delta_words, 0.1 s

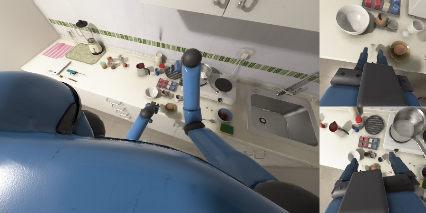R 124 474 492, -1 82 57, 100 0 1, 94. L -33 763 411, 22 71 67, 95 0 -32, 30. Camera 836, 0 89 46, 100 0 0

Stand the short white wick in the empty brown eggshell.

R right 0 L down 2
